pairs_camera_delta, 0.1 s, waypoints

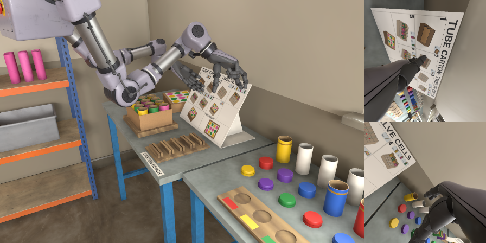R 169 -122 990, 17 99 1, 94 -17 29, 96, tips 15 -12 123, 26 102 126, 5 107 126, -11 40 66, -27 37 60. L 86 -252 1317, 82 -6 -56, -35 -84 -42, 30, tips 57 -103 74, 30 -143 97, 5 -154 102, -20 -144 98, -44 -122 85. Base. Camera 1374, -4 -92 -40

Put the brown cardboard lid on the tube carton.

R: position x=-1 y=+0 z=+0 rotation rx=+0.2 ry=+0.0 rz=+0.0 thumb thumb_x=+0 thumb_y=+0 thumb_z=+0 index index_x=+0 index_y=+3 index_z=-1 middle middle_x=+0 middle_y=-1 middle_z=+0 ring ring_x=+0 ring_y=+0 ring_z=+0 little little_x=+0 little_y=+1 little_z=-1 | L: position x=+1 y=-1 z=+0 rotation rx=+0.7 ry=+0.1 rz=+0.1 grip=-1 thumb thumb_x=-1 thumb_y=+0 thumb_z=+0 index index_x=+0 index_y=+0 index_z=+0 middle middle_x=+0 middle_y=+0 middle_z=+0 ring ring_x=+0 ring_y=+0 ring_z=+0 little little_x=+0 little_y=+0 little_z=+0 | base forward=+44 left=-23 turn_left=+12.8
